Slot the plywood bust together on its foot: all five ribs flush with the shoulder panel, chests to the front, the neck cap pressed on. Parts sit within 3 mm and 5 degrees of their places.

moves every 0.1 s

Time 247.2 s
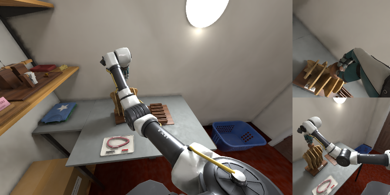C537 R459580407500600502465498594010t515535624i521560625m504562625r487556622l473558609e493578323 E467536

R500495498i499499500
R500494498t500502500m501499500
R500494498500500500500
hold
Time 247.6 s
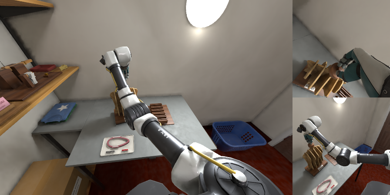C537 R459579407500600502465498594012t515535625i521560625m504562625r487556622l473558609e493577323 E467536

R500496498t500503499
hold
Ri500499500
Rl500499500
Rm500498499
Rt500501500m500499500
Rt500499500i500500499m500500501l500501500
Rt500498500i500502500m500503500r500502500l500503500
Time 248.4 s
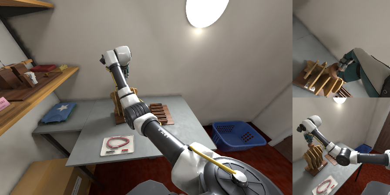C537 R459579407500600502465498594011t515535624i521560626m504562625r487556622l473557609e493576323 E467536

Rt500496500i500505500m500505500r500505500l500505500
Rt500490500i500510500m500509499r500511500l500513500
Rm500505500l499511500
R499499498i500505500r500509500l500509500
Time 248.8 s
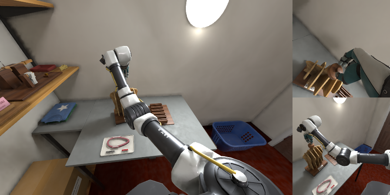C537 R460579407500600502465499594024t515529624i521567625m504568625r487563622l473566609e493576323 E467536

Ri500501500
hold
Ri500499500
R501495498
